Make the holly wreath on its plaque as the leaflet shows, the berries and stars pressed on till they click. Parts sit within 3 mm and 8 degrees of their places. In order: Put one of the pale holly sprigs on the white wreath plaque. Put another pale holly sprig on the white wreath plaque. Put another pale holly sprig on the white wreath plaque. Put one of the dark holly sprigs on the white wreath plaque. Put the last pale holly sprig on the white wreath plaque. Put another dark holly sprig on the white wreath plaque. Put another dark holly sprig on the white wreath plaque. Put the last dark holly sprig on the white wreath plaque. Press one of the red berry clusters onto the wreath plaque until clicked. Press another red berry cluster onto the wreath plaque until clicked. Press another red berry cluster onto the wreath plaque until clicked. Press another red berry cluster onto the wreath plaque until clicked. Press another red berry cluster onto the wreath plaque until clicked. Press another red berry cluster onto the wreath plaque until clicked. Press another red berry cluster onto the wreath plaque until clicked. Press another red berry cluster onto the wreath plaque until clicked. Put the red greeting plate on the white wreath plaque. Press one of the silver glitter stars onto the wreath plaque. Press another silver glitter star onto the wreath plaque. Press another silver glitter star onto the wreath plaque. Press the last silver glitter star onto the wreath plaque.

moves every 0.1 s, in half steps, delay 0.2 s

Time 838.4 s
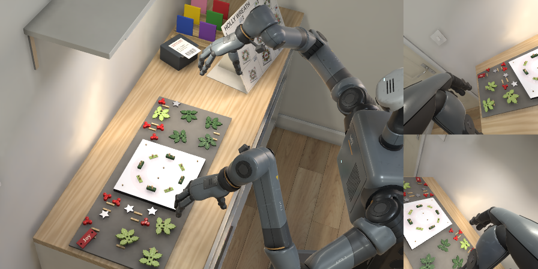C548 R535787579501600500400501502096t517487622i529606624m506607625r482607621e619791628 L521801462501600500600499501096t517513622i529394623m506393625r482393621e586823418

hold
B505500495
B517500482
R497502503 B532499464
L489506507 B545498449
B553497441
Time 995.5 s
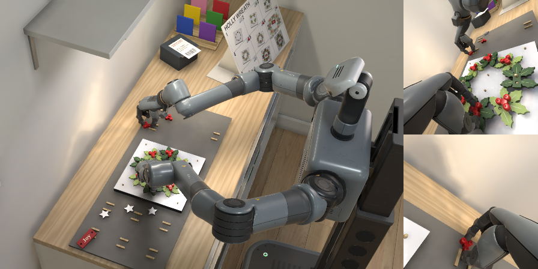C548 R475866594501600500411501545008t516529624i525562626m506544574r487541567e584824620 L484855520498600500537501407007t517471623i525439625m506455563r486457557e537771429

Rt503514496i499487495m500500497r500500497
Rm500500497r500500497
Rm500500497
Rm500500497r500500497
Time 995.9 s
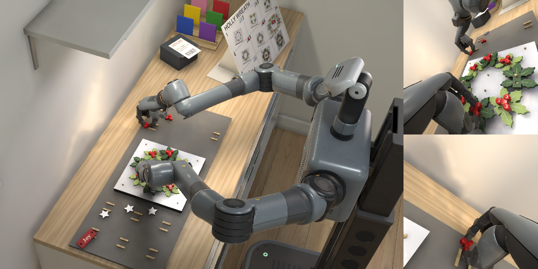C548 R475866594501600500411501545006t515530623i525561625m506544570r487541563e584825620 L484855519498600500537501407007t517471623i525439625m506455563r486457557e537771428

L500500500
Rt504513497m500500497r500500497
hold
Rm500500497r500501498
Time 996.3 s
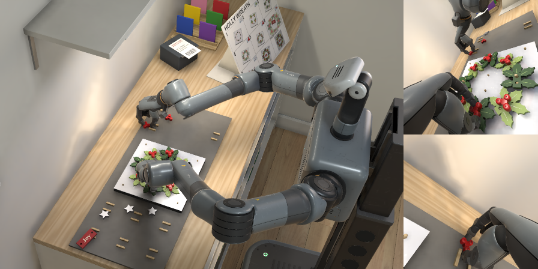C548 R475866594501600500411501545006t515530623i525561625m506544567r487541560e584825620 L484855520498600500537501407007t517471623i525439625m506455563r486457557e537771428

Lt502489498i499511496
R500490500500498500500 Lt501496499i500505498
R499476498t504514496m500501499r500501499 Lt500501500i500499500
R497458481500488500500
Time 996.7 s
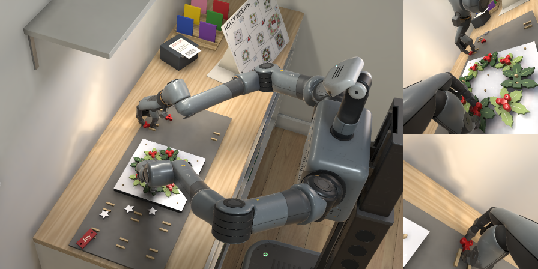C548 R475865594501600500411501545007t515529623i525561625m506544564r487542558e584824620 L484855520498600500537501407008t517471623i525439625m506455563r486457557e537771428

R494448458500476500500 Lt500502500i500498500
R494452427500462500500 Lt500502500i500498500
R494464400500448500500 L500500500t500504500i500495500m500500501
R494478386500442500500 L500492500t501505500i501493500m500501505r500501504
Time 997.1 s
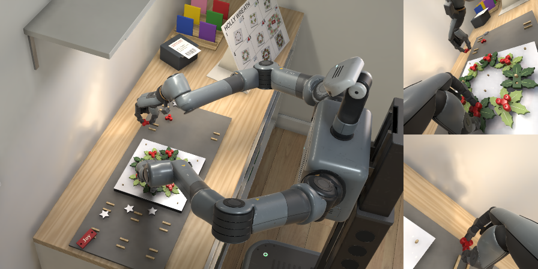C548 R475856585501600500404501529007t516530623i525561625m506545564r486542557e581821620 L484855520498600500537501407011t516474623i525437625m506455563r486457557e537771429

R495490384500440500500e469488475 L502480499t500503500i500495500m500500506r500503506
R496498383500440500500 L499466494500496500500t500501500m500500506r500503507
R496502387498442501500 L492456484500490500500t500499500m500500506r500501506
R496504405497450499500 L475462456500476500500m500501505r500500504
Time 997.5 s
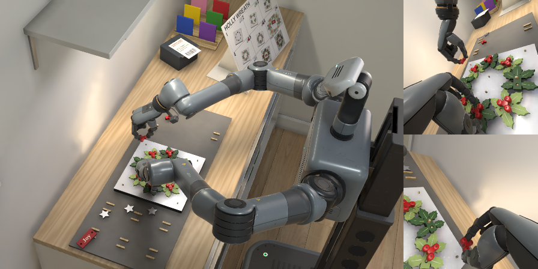C548 R474853560501600501401501484007t516530623i525561625m506545564r486542557e574819614 L484851519498600500538501408018t517478623i526431625m506455569r487460562e539769427

R497504428498462501500 L458474427499458498500m500501504
R497506459500478500500 L447484401498444496500e535492459
R499508485500492500500 L443490388499438498500r500500501e537496459
R501508497 L448496390499440498500e533504463
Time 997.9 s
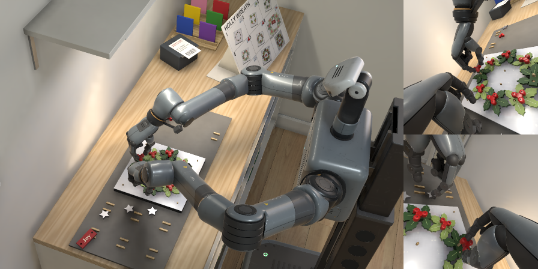C548 R474854544501600501409501458007t516530623i525561625m506545564r486542557e570818609 L477845507499600499558500419017t517477623i526431625m506456574r487460566e543768422

L455500399499446498500e528508468
L468502429499462498500
L482502460497478499500
L490500485498490501500
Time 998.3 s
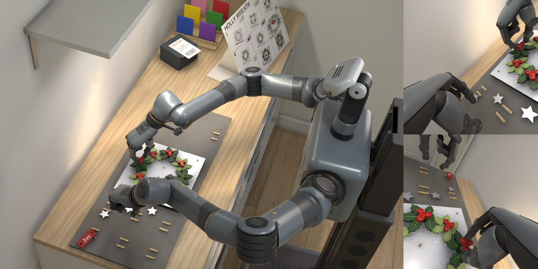C548 R474855543501600501410501456007t516530623i525561625m506545564r486542557e569819607 L466845483502600499588498452016t517477623i526431625m506456574r487460567e551768413

hold
hold
hold
hold
R500500500500506500500
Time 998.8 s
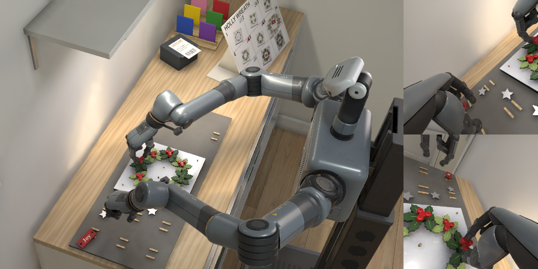C548 R474855543501600501410501456007t516530623i525561625m506545564r486542557e569819608 L465845481501600499590498456016t517477623i526431625m506456574r487460567e551769413

R503500501501512502500
R504500498501514502500
R504500498500512500500 L502500499
R502502499500508500500
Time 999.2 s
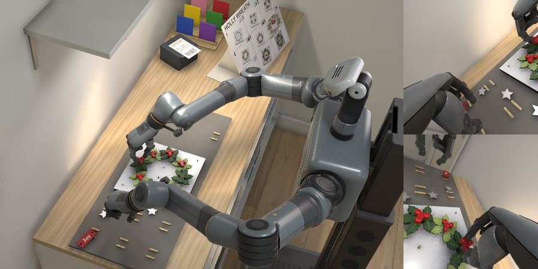C548 R475855543500600501407500463007t516530623i525561625m506545564r486542557e570820608 L465845481501600499590498456016t517477623i526431625m506456574r487460567e551769413

R500506500
R500508500
R500506500
R500504500
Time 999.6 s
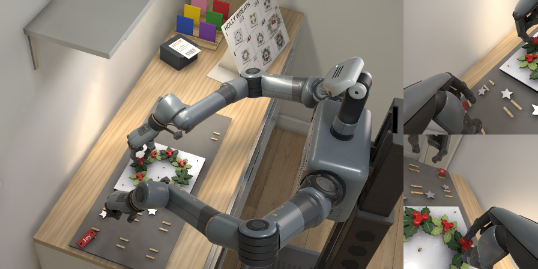C548 R475856543500600501406500466007t516530623i525561625m506545564r486542557e570820607 L465845481501600499590498456016t517477623i526431625m506456574r487460567e551769413

R500504500
hold
hold
Rt505514496
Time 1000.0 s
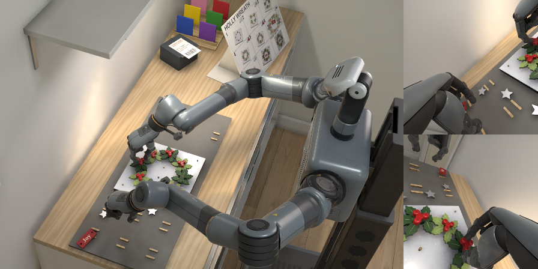C548 R475857543500600501406500466007t516530623i525561625m506545564r486542557e570821607 L465845481501600499590498456016t517477623i526431625m506456574r487460567e551769413

R500498500
R500494500
R498494501498498501500
R499496503496498502500
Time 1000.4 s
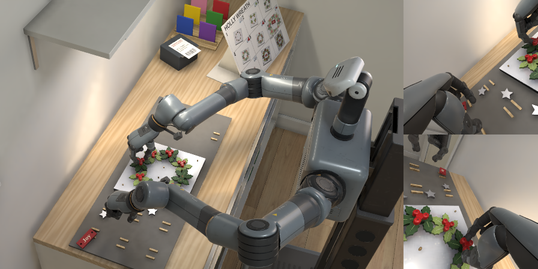C548 R475856543500600501406500466007t517529623i525561625m506545564r486542557e570821607 L465845481501600499590498456016t517477623i526431625m506456574r487460567e551769413

R500500504496500500500
R501504502
R500506500
R502506499
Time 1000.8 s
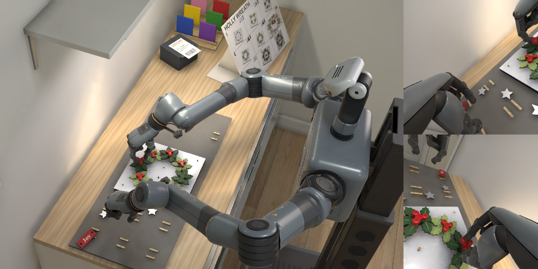C548 R474856543500600498406499465007t517529623i525561625m506545564r486542557e570821608 L465845481501600499590498456016t517477623i526431625m506456574r487460567e551769413

R502506499 L500500500
R502506499
hold
R500500500
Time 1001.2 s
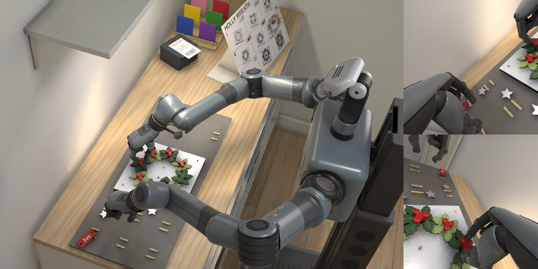C548 R475858543500600498406499465007t517529623i525561625m506545564r486542557e571822608 L465845481501600499590498456016t517477623i526431625m506456574r487460567e551769413

hold
hold
R500504500
R500510500
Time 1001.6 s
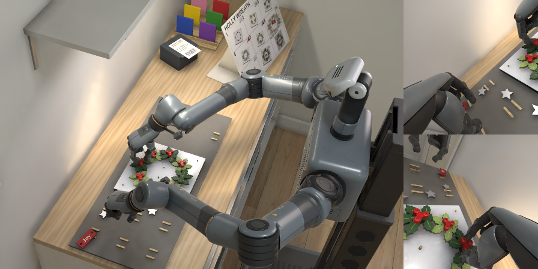C548 R475858543500600498406499465007t517529623i525561625m506545564r486542557e571822608 L465845481501600499590498456016t517477623i526431625m506456574r487460567e551769413

R500510500
R500512500
hold
hold
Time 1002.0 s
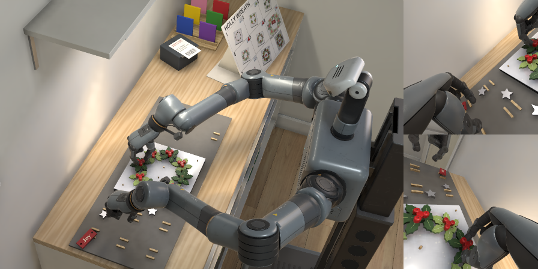C548 R475858543499600498406499465007t517529623i525561625m506545564r486542557e571822608 L465844481501600499590499456016t517477623i526431625m506456574r487460567e551769413

R500508500
R499504498
Rt503514496i499487496
hold
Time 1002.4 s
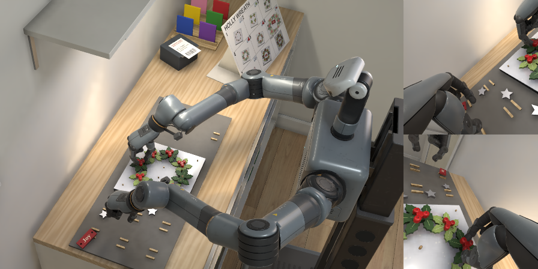C548 R475858543500600498406499465007t517529623i525561625m506545564r486542557e571822608 L465845481501600499590498456016t517477623i526431625m506456574r487460567e551769413

hold
Rt501507498i499494498
R500502500t501500500i500500499
R500498500t500499500i500501500
R500490500t500499500i500502500
R499476498t500498500i500502500
R500466500t500498500i500503500
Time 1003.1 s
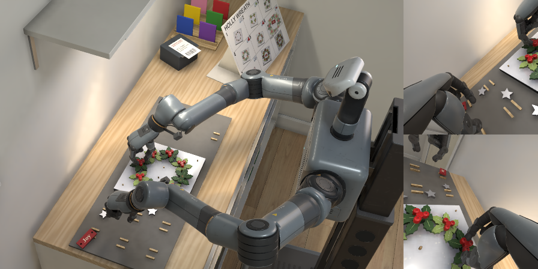C548 R474858543500600498406499465010t516527624i525563625m506545564r486542557e571822608 L465845481501600499590498456016t517477623i526431625m506456574r487460567e551769413

R501470502t501496500i501505500m500499504r500499504e496480506
R501478502m500500506r500499505
R500486500i500504500m500500506r500499505
Ri500502500m500500506r500499505
